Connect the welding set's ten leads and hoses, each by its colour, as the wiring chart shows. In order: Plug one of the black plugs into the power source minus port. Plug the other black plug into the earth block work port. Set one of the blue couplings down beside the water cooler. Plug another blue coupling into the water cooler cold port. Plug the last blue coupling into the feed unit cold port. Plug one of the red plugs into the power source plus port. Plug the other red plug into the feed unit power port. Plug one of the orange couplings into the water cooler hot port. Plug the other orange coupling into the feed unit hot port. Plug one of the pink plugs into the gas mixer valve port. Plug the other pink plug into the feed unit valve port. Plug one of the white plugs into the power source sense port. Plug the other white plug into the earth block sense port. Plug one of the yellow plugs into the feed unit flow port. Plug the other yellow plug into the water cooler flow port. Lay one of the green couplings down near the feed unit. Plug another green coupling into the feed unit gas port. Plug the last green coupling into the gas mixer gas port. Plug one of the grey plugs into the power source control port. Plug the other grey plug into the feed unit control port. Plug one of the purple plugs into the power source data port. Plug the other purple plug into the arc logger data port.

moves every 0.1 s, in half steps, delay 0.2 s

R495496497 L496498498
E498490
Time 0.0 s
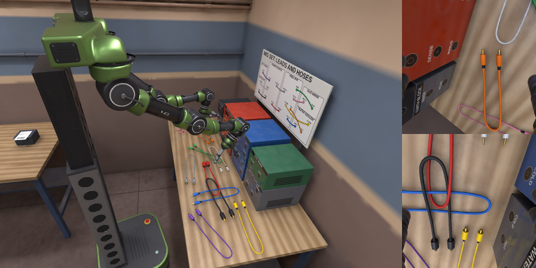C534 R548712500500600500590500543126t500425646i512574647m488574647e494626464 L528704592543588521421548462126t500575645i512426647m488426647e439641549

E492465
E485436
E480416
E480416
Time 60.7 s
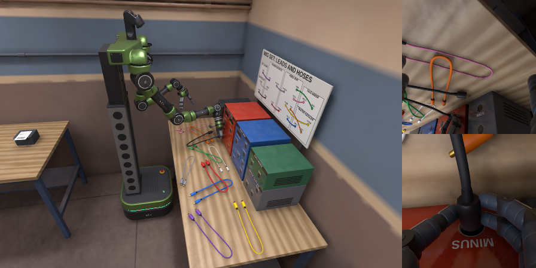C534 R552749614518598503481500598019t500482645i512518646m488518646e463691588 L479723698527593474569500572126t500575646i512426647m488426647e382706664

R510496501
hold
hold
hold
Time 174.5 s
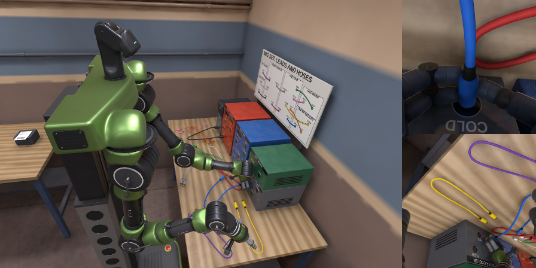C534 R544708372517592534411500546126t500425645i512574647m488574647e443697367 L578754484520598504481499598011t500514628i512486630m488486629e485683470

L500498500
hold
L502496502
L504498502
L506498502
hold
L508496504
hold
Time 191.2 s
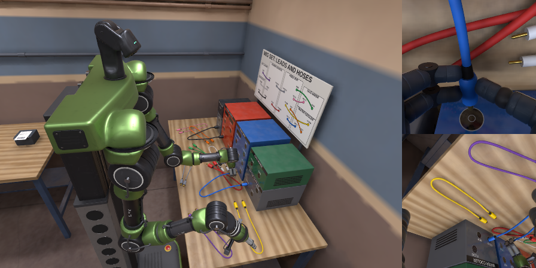C534 R544708372517593534411500546126t500425645i512574647m488574647e442697367 L564753510519598501494500600011t500514629i512486631m488487630e470691480

hold
L500498500
hold
hold
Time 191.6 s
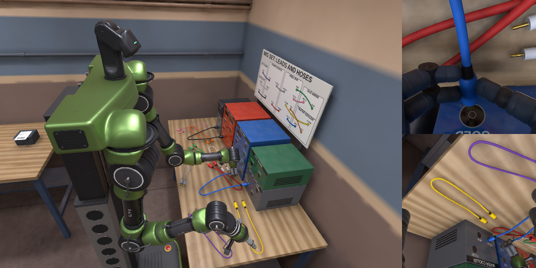C534 R544708372517593534411500546126t500425645i512574647m488574647e442697367 L565753510519598501495500600011t500514629i512486631m488487630e471690480

hold
L502498500500502502500
L504496502498504504500
L506496504
L506496506498504504500
L504498504
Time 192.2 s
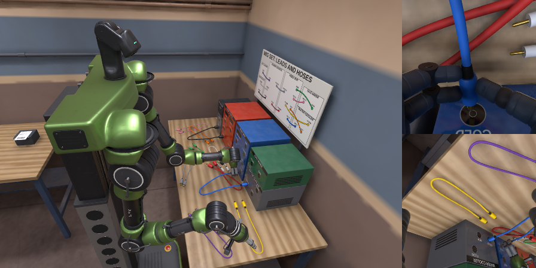C534 R544708372517593534411500546126t500425645i512574647m488574647e442697367 L566753511517598500496501600011t500514629i512486631m488487630e472690480

L504498502500502502500
L502498502
L502498502i500510494
hold
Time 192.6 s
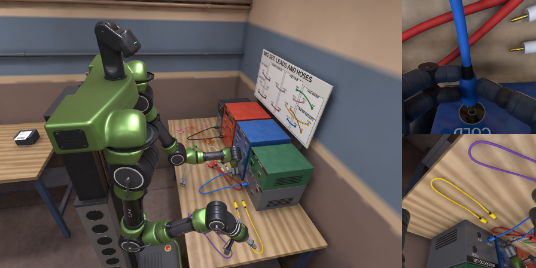C534 R544708372517593534411500546126t500425645i512574647m488574647e442697367 L567753511516599500497501600011t500514629i512486631m488487630e474689480

L502498500
L502498500
L502498500
L502498500
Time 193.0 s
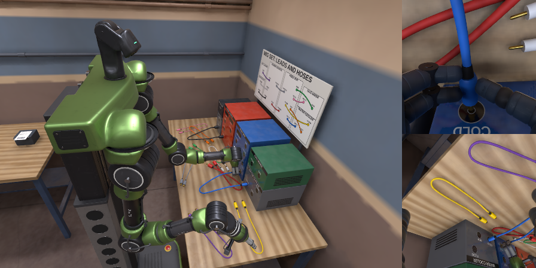C534 R544708372517593534411500546126t500425645i512574647m488574647e442697367 L568753511516599500497501600011t500514629i512486630m488487630e474689481

L502498502
L504498502
L504498502
L504498500
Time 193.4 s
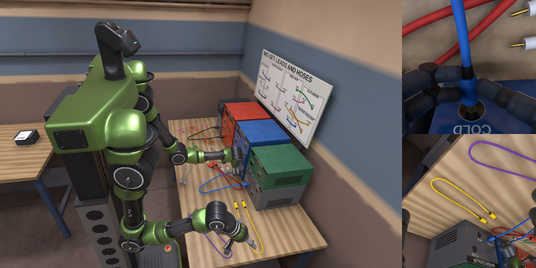C534 R544708372517593534411500546126t500425645i512574647m488574647e442697367 L568753511516599500497501600011t500514629i512486630m488487630e475688481

L504498500
L506498500
L506498502
L506498502
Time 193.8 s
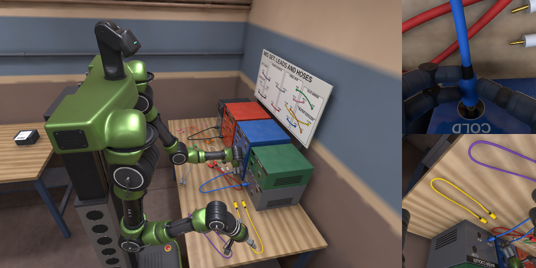C534 R544708372517593534411500546126t500425645i512574647m488574647e442697367 L569753512516599500497501600011t500514629i512486630m488487630e476688481

L506498502
L508498502
L510498501
hold
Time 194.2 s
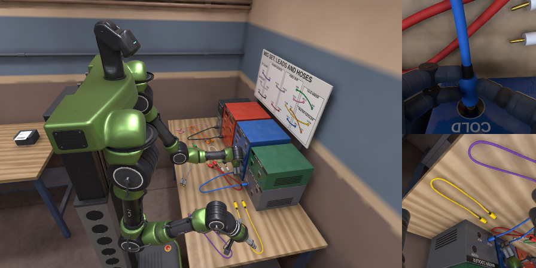C534 R544708372518592534411500546126t500425645i512574647m488574647e442697367 L570753512516599500497501600011t500514629i512486630m488487630e477687481

L506498500
L506496502
L508496502
L510498501
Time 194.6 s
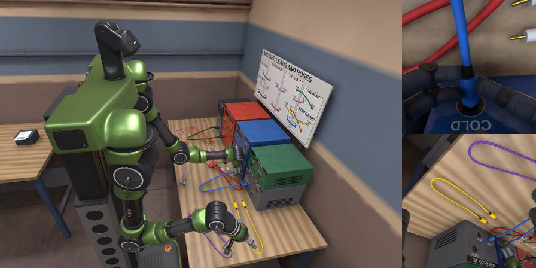C534 R544708372518592534411500546126t500425645i512574647m488574647e442697367 L571753512516599500497501600011t500514629i512486630m488487630e478687481

L512498501
L498498500500500500500
L498498500
hold
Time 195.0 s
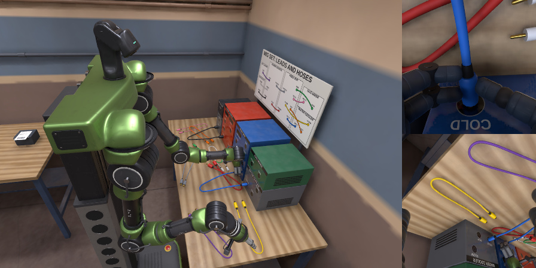C534 R544708372518592534411500546126t500425645i512574647m488574647e443697367 L571753512516599500497501600011t500514629i512486630m488487630e478687481

hold
hold
hold
Lt500491496i500511494m500509495
L500498500t500486493i500514492m500512493
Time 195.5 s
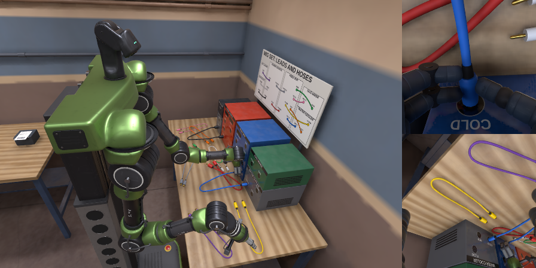C534 R544708372517593534411500546126t500425645i512574647m488574647e442697367 L571753512516599500497501600010t500514629i512486630m488487630e478687481

L502498500t500486492i500514491m500513492
L504498500
L506496500t500486492i500515491
hold
L508496502
hold
L510496501
L512496501
hold
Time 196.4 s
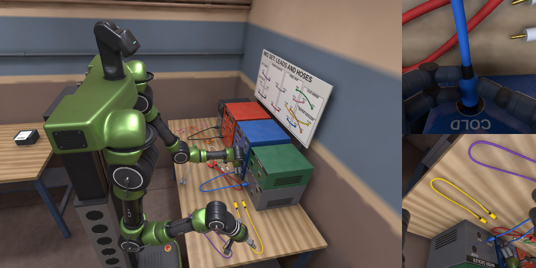C534 R544708372518592534411500546126t500425645i512574647m488574647e443697367 L571753512515599500497501600010t500514629i512486630m488487630e479686481

L514496501
L514496501
L514496501
hold
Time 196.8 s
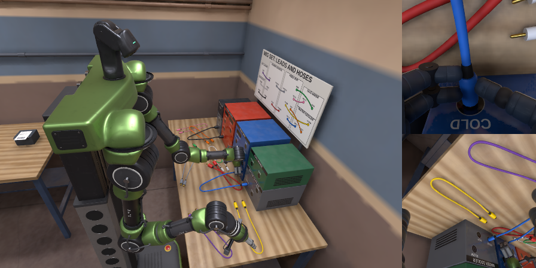C534 R544708372518592534411500546126t500425645i512574647m488574647e443697367 L571753512515599500497501600010t500513629i512486630m488487630e479686481

hold
hold
hold
hold
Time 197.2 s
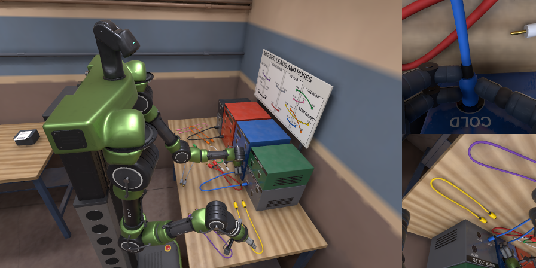C534 R544708372518593534411500546126t500425645i512574647m488574647e443697367 L572753512515599500497501600010t500513629i512486630m488487630e480686481

L506496500
L504496500
L502496498
L500496498
L498498498
L496498498
L494498498
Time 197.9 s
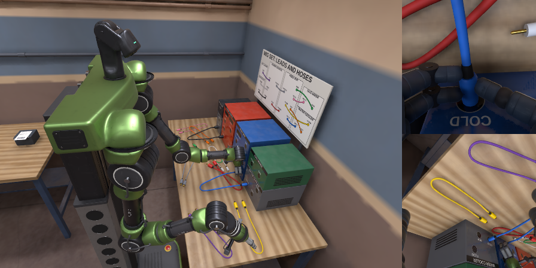C534 R544708372517593534411500546126t500425645i512574647m488574647e443697367 L572753512515599500497501600010t500513629i512486630m488487630e479686481

L492498498
hold
hold
hold
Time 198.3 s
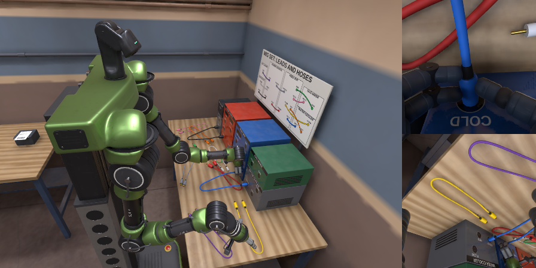C534 R544708372517593534411500546126t500425645i512574647m488574647e442697367 L572753512516599500497501600010t500514629i512486630m488487630e479686481

hold
hold
L498498500
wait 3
L498498500
